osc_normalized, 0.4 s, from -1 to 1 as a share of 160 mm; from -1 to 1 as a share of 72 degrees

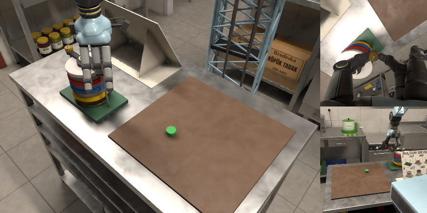R 825 -161 199, -1 1 -100, 78 62 0, 22, tips 0 -24 176, 30 107 171, 0 22 178, -30 105 172. Base. Camera 1326 393 718, -60 -40 -69, -55 84 -1

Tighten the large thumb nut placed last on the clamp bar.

[-0.005, 0.003, -0.002, -0.003, -0.001, -0.282, 0.90, 0.000, 0.014, -0.008, 0.000, -0.010, 0.006, 0.000, -0.028, -0.010, 0.000, 0.000, 0.000, 0.000, 0.000, 0.000]
